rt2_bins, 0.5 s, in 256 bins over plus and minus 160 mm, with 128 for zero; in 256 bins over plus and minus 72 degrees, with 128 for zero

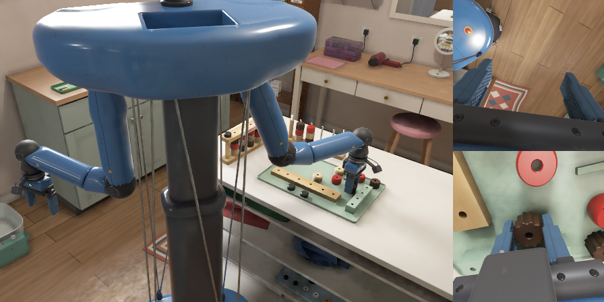R 105 -666 830, 0 0 -100, 56 -83 0, 38. L 220 472 864, 0 0 -100, 64 77 0, 94. Base. Camera -1007 152 1768, 82 -23 -52, -26 -97 2

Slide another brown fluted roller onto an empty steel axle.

0 134 130 158 128 128 128 255 128 128 128 128 128 128 0 128 128 128
